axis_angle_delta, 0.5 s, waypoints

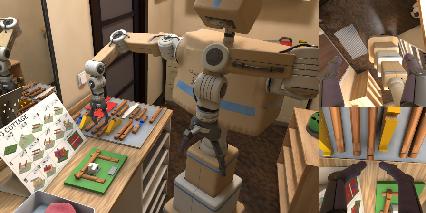R 253 -552 88, 2 1 -100, -43 90 0, 26, tips 0 -21 146, 0 21 147. L 375 163 338, 0 0 -100, 0 -100 0, 126, tips 0 75 146, 0 -74 147. Base. Camera 908 480 841, -65 -60 -48, -69 72 3

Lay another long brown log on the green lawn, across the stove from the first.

right position: -9.3 -8.8 -1.7; rotation: -0.20 0.73 -0.65 1.5; gripper: 2.6; thumb: 0.0 0.1 0.0; index: 0.0 0.0 0.0
left position: 0.0 0.0 0.0; rotation: -0.06 -0.98 0.17 0.1
base: 0.0 0.0 0.0
